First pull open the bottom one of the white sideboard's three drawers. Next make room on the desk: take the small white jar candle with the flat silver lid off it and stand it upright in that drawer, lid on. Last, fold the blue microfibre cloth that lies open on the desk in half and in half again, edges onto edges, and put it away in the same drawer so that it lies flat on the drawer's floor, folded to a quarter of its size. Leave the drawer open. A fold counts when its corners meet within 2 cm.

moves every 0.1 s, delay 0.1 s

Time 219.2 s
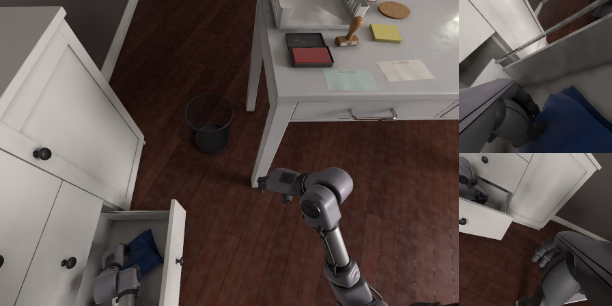C562 R537665300500600500414500550060t515509625i524584625m505584625r489540566l473537560e580654222 L393744258500600500551500414001t516459623i521441625m505443624r488457556l472460551e445654181 E480562

L508488495
L512482493500501500500
L515477491500501500500
L517474491500502500500
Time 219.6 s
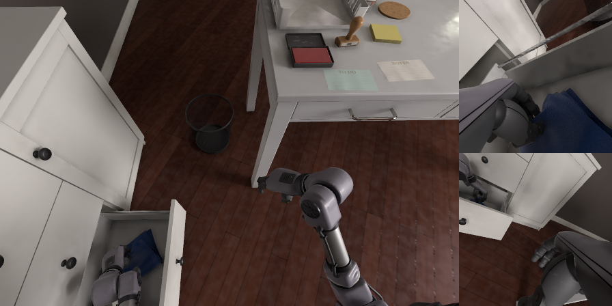C562 R537665300500600500414500550060t515509625i524584625m505584625r489540566l473537560e580654222 L397738256500600500550500413001t516459623i521441625m505443624r488457556l472460551e448654175 E480562

L517471492500503500500
L515469494500503499500
L513466498500504499500
L511463501500505500500
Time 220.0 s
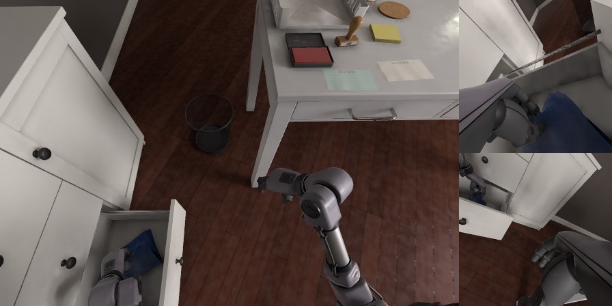C562 R537665300500600500414500550060t515509625i524584625m505584625r489540566l473537560e580653222 L403725253500600500547500412001t516459623i521441625m505443624r488457556l472460551e452652165 E480562

L511461503500505500500
L511461504500505499500
L510461505500506499500
L508461506500508500500
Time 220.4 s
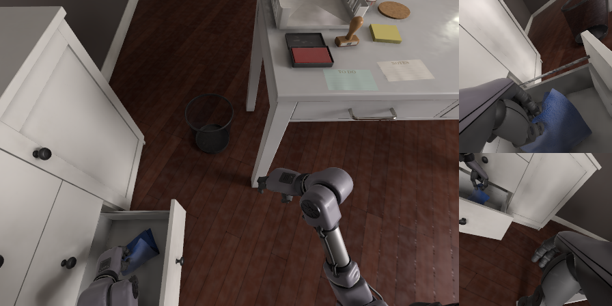C562 R537665300500600500414500550060t515509625i524584625m505584625r489540566l473537560e580653222 L408709254500600500540500409001t516459623i522441625m505443624r488457556l472460551e453650160 E480562

L506459508501509500500
L505460508501509500500
L505460509501509500500
L505461510501510500500
